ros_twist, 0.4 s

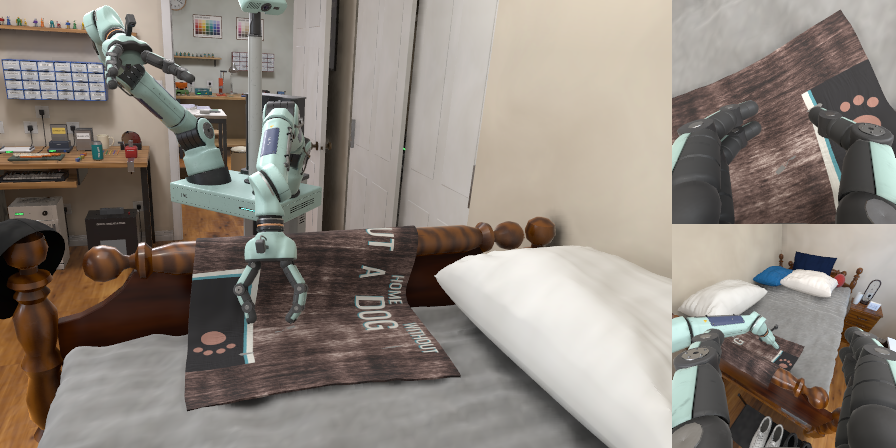R 710 242 1450, 30 87 -39, 94 -33 0, 152, tips 0 -92 177, 15 91 178, -15 91 178. L 787 638 983, 35 27 -90, 39 -91 -12, 65, tips 0 45 177, 15 -43 179, -15 -43 178. Camera 1598 1186 1526, -85 -42 -32, -46 89 5

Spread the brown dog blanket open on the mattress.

right_twist: {linear: {x: 0.000, y: 0.000, z: 0.000}, angular: {x: 0.00, y: 0.00, z: 0.00}}
right_gripper: {position: 0.152}
right_thumb: {thumb_x: 0.000, thumb_y: 0.000, thumb_z: 0.000}
right_index: {index_x: 0.000, index_y: 0.000, index_z: 0.000}
right_middle: {middle_x: 0.000, middle_y: 0.000, middle_z: 0.000}
left_twist: {linear: {x: -0.139, y: 0.076, z: 0.014}, angular: {x: -0.31, y: 0.25, z: 0.56}}
left_gripper: {position: 0.065}
left_thumb: {thumb_x: 0.000, thumb_y: 0.000, thumb_z: 0.000}
left_index: {index_x: 0.000, index_y: 0.000, index_z: 0.000}
left_middle: {middle_x: 0.000, middle_y: 0.000, middle_z: 0.000}
